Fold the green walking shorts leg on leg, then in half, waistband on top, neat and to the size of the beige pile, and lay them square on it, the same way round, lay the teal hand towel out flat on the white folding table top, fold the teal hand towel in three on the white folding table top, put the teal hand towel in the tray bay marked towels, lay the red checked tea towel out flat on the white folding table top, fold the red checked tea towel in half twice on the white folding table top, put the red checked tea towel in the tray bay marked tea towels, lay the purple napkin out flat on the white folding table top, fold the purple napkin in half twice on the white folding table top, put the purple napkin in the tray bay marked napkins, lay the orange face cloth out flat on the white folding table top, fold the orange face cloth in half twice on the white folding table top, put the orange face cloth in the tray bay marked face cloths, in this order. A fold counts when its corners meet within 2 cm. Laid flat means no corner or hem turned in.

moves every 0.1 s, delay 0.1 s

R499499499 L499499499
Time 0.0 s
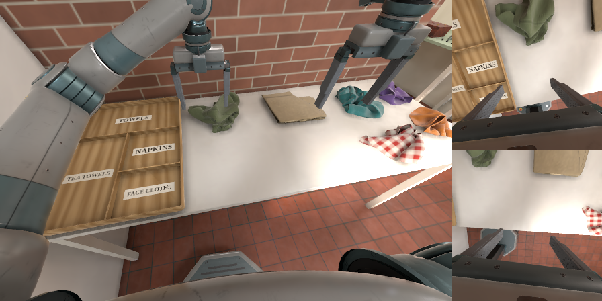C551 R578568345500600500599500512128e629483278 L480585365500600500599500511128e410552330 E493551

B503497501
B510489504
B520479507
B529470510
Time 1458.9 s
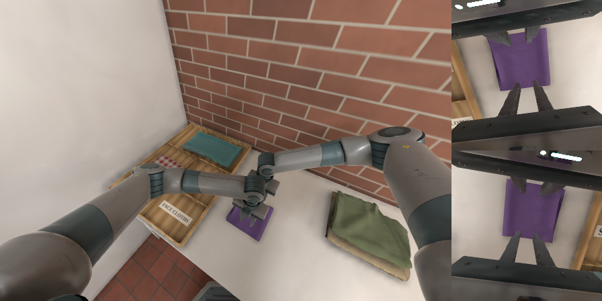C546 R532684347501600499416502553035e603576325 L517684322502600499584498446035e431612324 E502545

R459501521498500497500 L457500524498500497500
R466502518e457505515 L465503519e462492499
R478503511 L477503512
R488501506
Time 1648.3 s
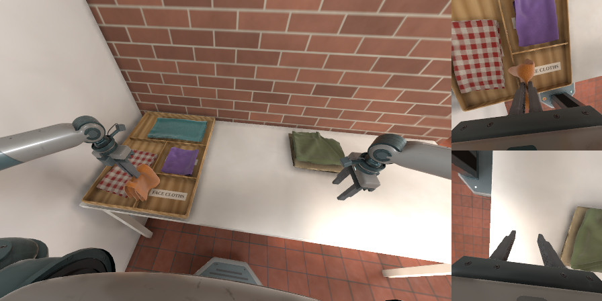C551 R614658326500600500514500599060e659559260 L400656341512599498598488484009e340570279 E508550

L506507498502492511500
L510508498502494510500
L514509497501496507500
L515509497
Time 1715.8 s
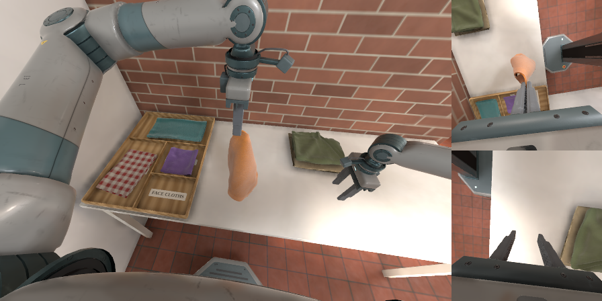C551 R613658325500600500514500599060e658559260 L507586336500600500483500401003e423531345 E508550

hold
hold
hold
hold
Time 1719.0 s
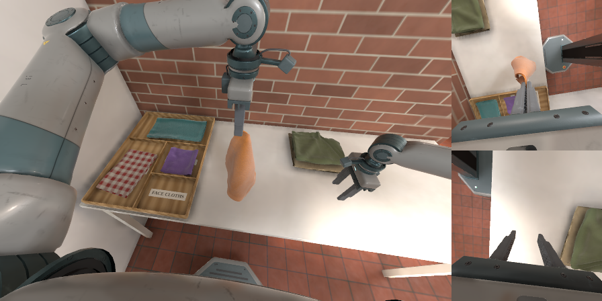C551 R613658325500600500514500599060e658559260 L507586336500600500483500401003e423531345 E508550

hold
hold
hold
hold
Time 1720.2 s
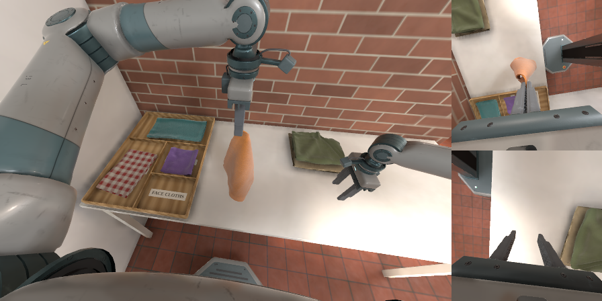C551 R613658325500600500514500599060e658559260 L507586336500600500483500401003e423531345 E508550

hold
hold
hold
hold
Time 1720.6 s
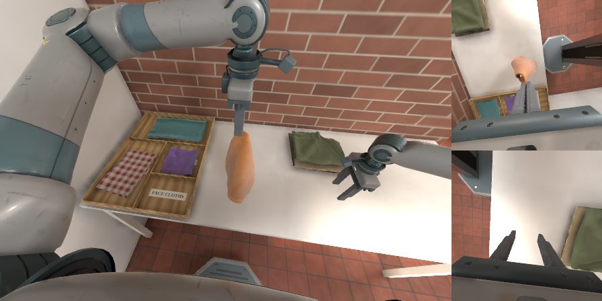C551 R613658325500600500514500599060e658559260 L507586336500600500483500401003e423531345 E508550

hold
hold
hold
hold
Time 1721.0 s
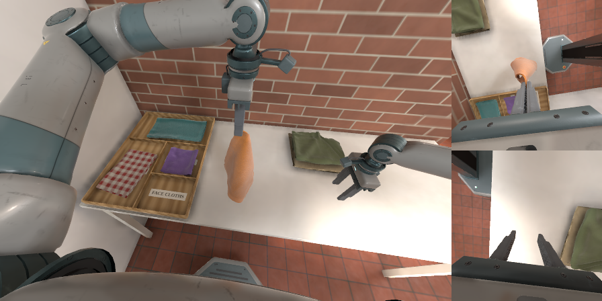C551 R613658325500600500514500599060e658559260 L507586336500600500483500401003e423531345 E508550

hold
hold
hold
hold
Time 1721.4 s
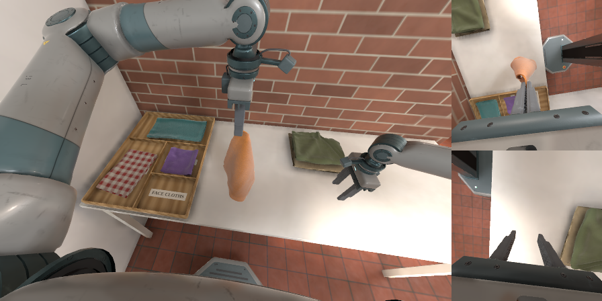C551 R613658325500600500514500599060e658559260 L507586336500600500483500401003e423531345 E508550

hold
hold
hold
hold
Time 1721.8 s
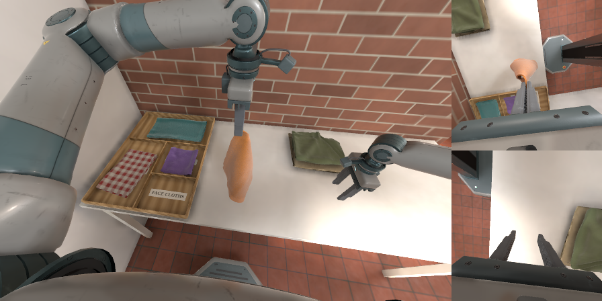C551 R613658325500600500514500599060e658559260 L507586336500600500483500401003e423531345 E508550

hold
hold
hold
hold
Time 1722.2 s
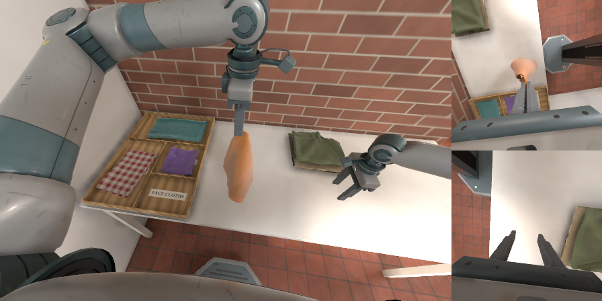C551 R613658325500600500514500599060e658559260 L507586336500600500483500401003e423531345 E508550

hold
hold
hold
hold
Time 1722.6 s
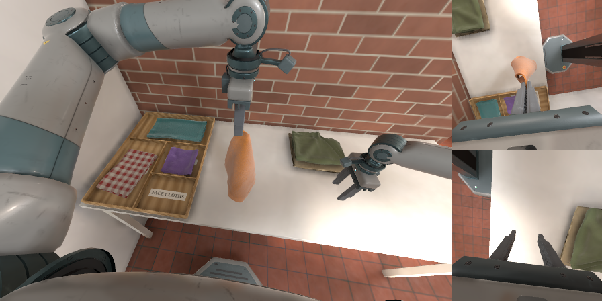C551 R613658325500600500514500599060e658559260 L507586336500600500483500401003e423531345 E508550

R497498500501501501500 L498499502500496500500
R495497502502502502503 L498499505500491500500
R491497502503504504500 L496500509500485500500
R488497503503505506494 L494500511500481500500
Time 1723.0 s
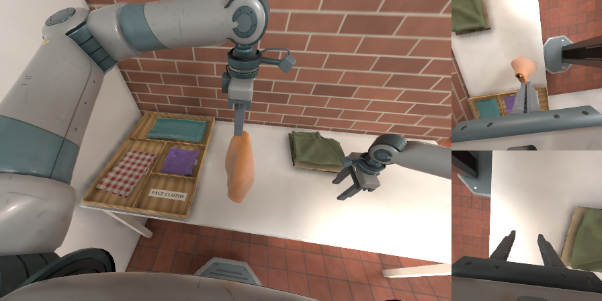C551 R613658326499600501515499599063e658559259 L507586337500600500488500401003e423531345 E508550

R486497503504506507500 L493500512501478500500
R484497504504506507492 L492499513501476500500
R483497504504506507500 L491499514501475500500
R482496504504506507500 L491499514500474500500
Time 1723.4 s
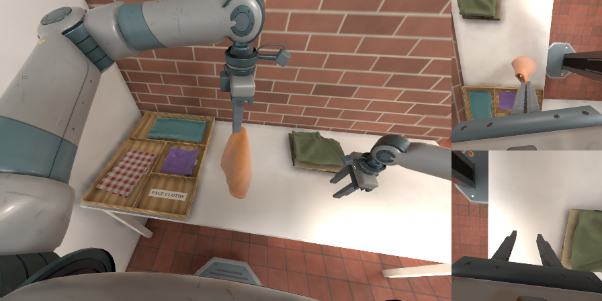C551 R609658327493600505521497598055e659559258 L505586340500600500508500400003e421530345 E508550

R482495504504506507500 L491499514500475500500
R481494504505506507500 L492499514500475500500
R480494504505506507500 L492498514500475500500
R479495504505506508497 L492498513501475500500e494495498
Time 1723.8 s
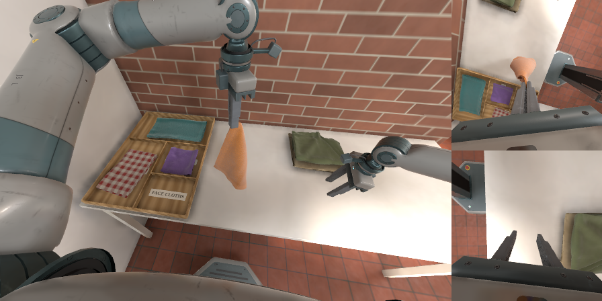C551 R604657328486599510527495596055e659560256 L503586345500600500535500406003e419530344 E508550

R478496503504506508500 L493498513501475500500e495495498
R478496503504506508500 L493499513501475500500e496495498
R477496503504506507500 L493499514500475500500
R478496504505506507497 L493499514500475499500
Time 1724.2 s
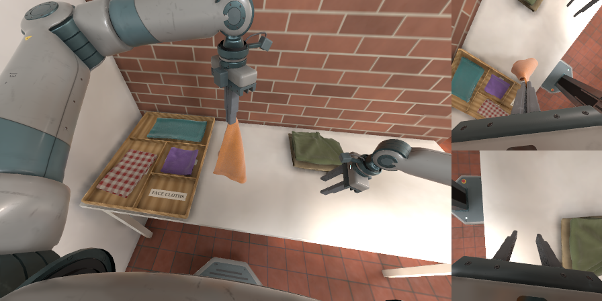C551 R598656330479596515534493594052e660561255 L501586350500600500559500419003e417528344 E508550

R477496504505507508507 L493499515500475499500
R476496504505507508500 L492500514500475500500
R475495503505507509500 L492499514500475500500
R473494502506507509497 L492498514501475500500
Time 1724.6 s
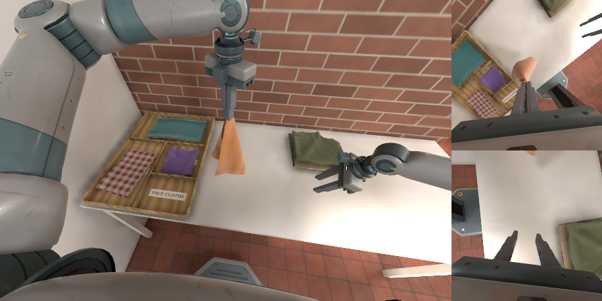C551 R591655331472594522541491591049e660562254 L499586355500600500578500437003e415528343 E508550

R471493502506507510500 L492498514501475500500
R470492502506507510500 L492498514501475500500
R468491503506507510500e499504503 L492499514500475500500
R466491503506508510500 L492499515500475500500e499497499
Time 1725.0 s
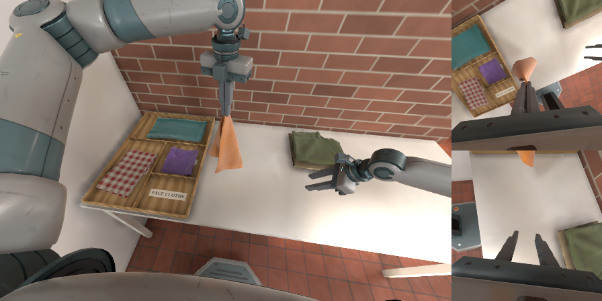C551 R583653332465589530549490587046e660564253 L497586359500600500592500461003e414527343 E508550

R465491504506508510500 L493499516500475500500e499496499
R465491503506508510496 L493498516501475500500
R465492503506507509500 L493499515501475500500
R466492502506507509500 L493499514501476500500
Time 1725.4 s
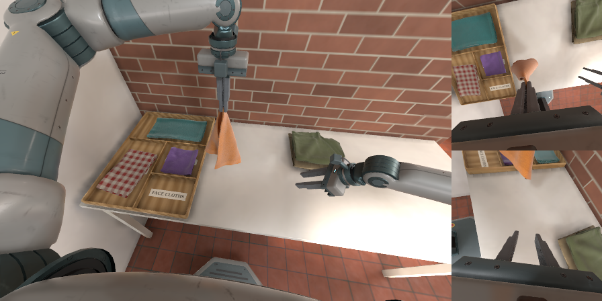C551 R572651334459582539558491581042e659567254 L495586365500600500600500490003e413526342 E508550

R466492502506507510500 L493499514500476499500
R466492500506507510500 L493498514500475499500
R466492500506508510500 L493498513500475500500
R466492500506507509497 L493499513501475500500
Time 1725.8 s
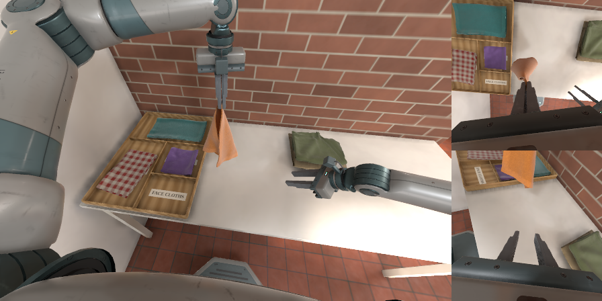C551 R563649335455576547564492576042e658572255 L494586369500600500599500513003e413526342 E508550

R467493501506507509500 L495499512501475500500
R467493502506506508500 L496500511501475500500e503497500
R468493502507505508500 L496500510500475500500e504496500
R469493502507505508497 L495500510500475500500
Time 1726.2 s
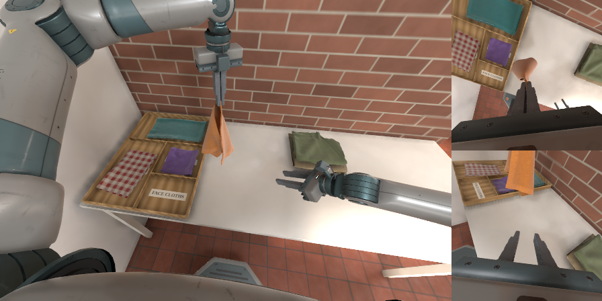C551 R551647335451568555571494570039e655582257 L492586374500600500591500542003e413525342 E508550

R469492502507505508500 L495499510500475500500
R468492502507505507500 L495499509500475500500
R467492501507504507500 L495499509500475500500
R466493500507504507497 L495499509501475500500
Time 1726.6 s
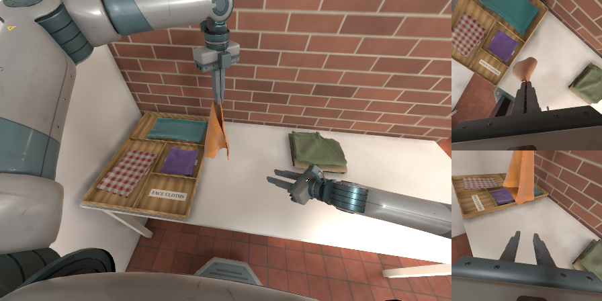C551 R542645336449559562575495566036e651593259 L491586377500600500576500565003e414524342 E508550

R467493499506505507500 L496499509501475500500
R467493499507505508500e479537506 L496499509501476500500
R468494500507505508500e477537505 L496499508500476500500e503497500
R467496500507504507500e475538504 L495499508500475499500
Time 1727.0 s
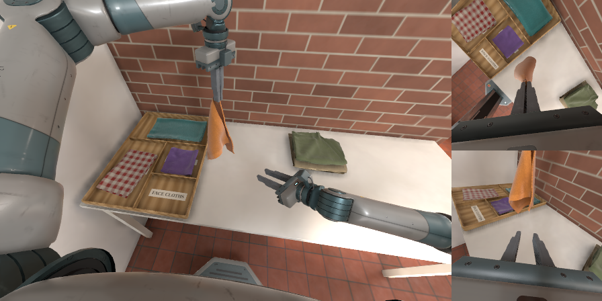C551 R532643336448551569579497562033e645604260 L490586380500600500556500583003e414523342 E508550

R468495500506504507500e473539502 L495499508500475499500
R470494499506505507497e473538500 L495499507500475500500
R473495499506504506507 L496499505500479500500
R478495499505504505500 L498498503500483500500
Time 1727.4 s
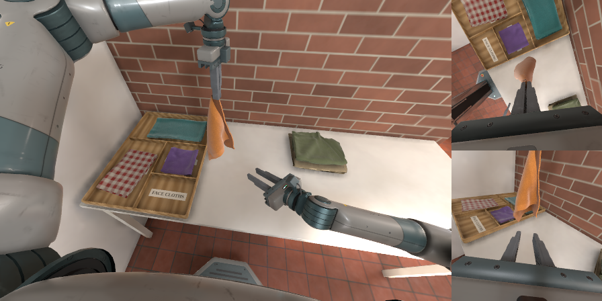C551 R522642336448542574582499558030e637616260 L489586383500600500532500595003e415522341 E508550

L499498502
hold
R497499499
hold
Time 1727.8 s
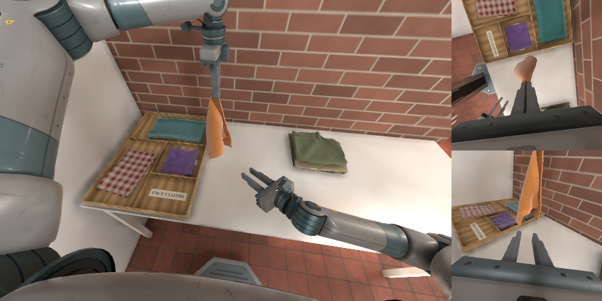C551 R518641337449538577583500556030e634620260 L489586384500600500522500598003e415522341 E508550

hold
L499499498500499500500
hold
hold
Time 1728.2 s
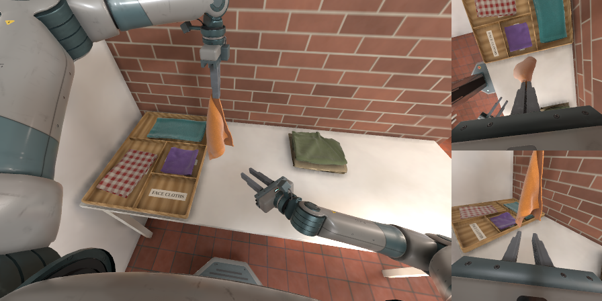C551 R518641337449538577583500556030e633620260 L489586384500600500521500598003e415522341 E508550

hold
hold
hold
hold
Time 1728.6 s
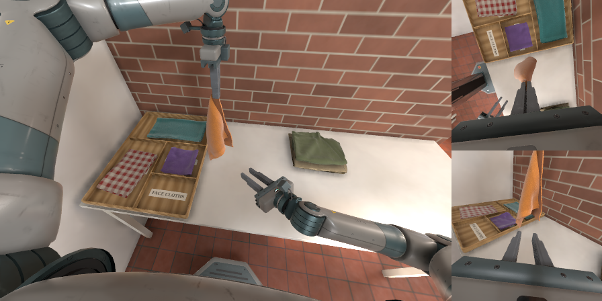C551 R518641337449538577583500556030e633620260 L489586384500600500521500598003e415522341 E508550

R500500499
hold
hold
hold
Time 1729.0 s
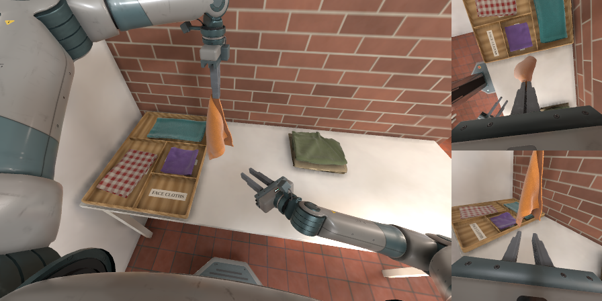C551 R518641337449538577583500556030e633620260 L489586384500600500521500598003e415522341 E508550

hold
hold
hold
hold
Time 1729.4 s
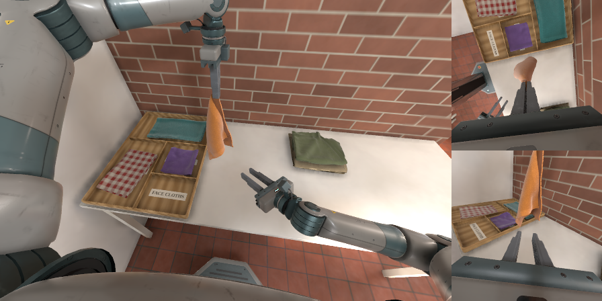C551 R518641337449538577583500556030e633620260 L489586384500600500521500598003e415522341 E508550

hold
hold
hold
hold
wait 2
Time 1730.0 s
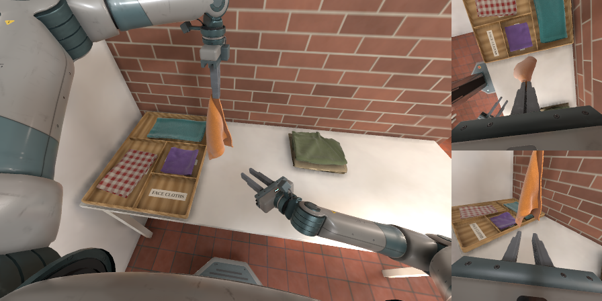C551 R518641337449538577583500556030e633620260 L489586384500600500521500598003e415522341 E508550

hold
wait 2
R504499506500497500500
R509500514501495500504
R513502525501492500500
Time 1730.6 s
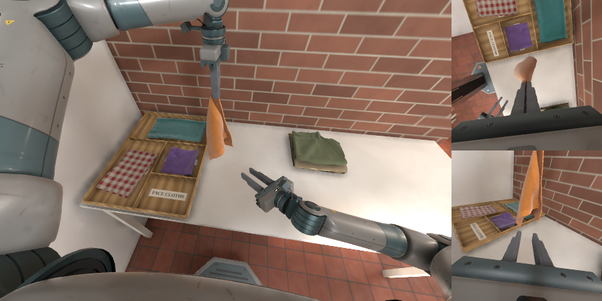C551 R518641337448538576582500557030e634620260 L489586384500600500521500598003e415522341 E508550

R514503531501490501500
R514503534500488501500
R515502534500487501500
R513502534500487500500
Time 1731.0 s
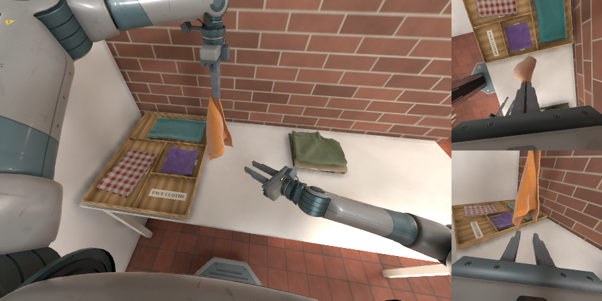C551 R522643347439537570576500565034e639611263 L489586384500600500521500598003e415522341 E508550

R511501532500487500500
R508501530501488500500
R507501527501488500500 L499499499
R505501526500488501500
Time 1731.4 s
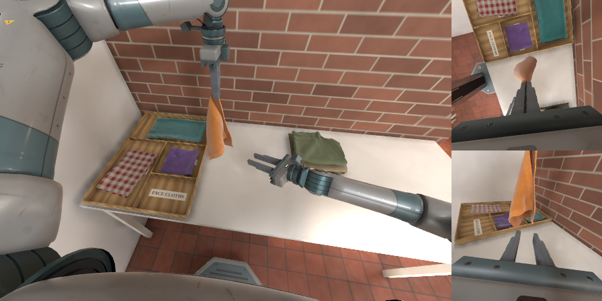C551 R526644358429536560565500576034e643598272 L489586384500600500521500598003e415522341 E508550

R503501525500488500500
R500500524500489500500
R497499523500489500500
R493499521500490500500
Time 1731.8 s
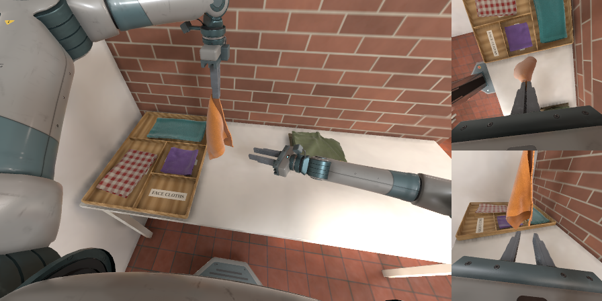C551 R526644366422535551555500584034e641587282 L489586384500600500521500598003e415522341 E508550

R490499520500490500504
R485499519500490500500
R481499518501490500500
R478499518501490500500
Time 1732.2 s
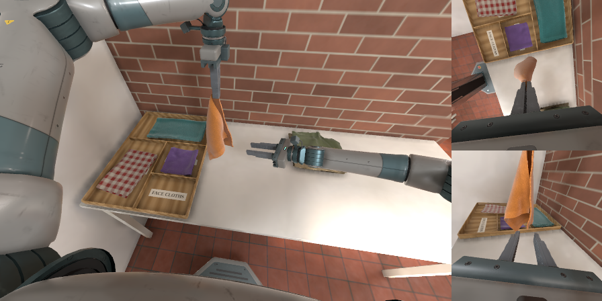C551 R523644372416535542545500589038e635581293 L489586384500600500521500598003e415522341 E508550

R477500517500490500500
R479500514500491500500
R482500510500493500500
R488500505500496500503
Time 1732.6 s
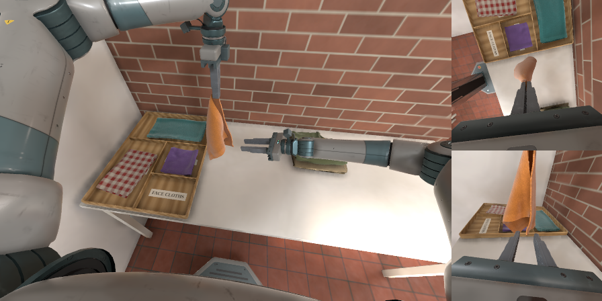C551 R516644377412534534536500593038e627577302 L489586384500600500521500598003e415522341 E508550

hold
R498499500500499500494
R499499499
hold
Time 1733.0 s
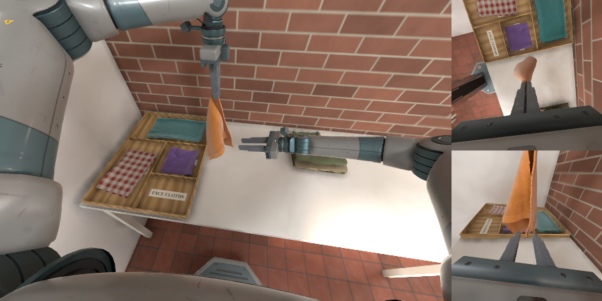C551 R515645378412534532534500594035e626577304 L489586384500600500521500598003e415522341 E508550

hold
hold
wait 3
R496500500
R492502501
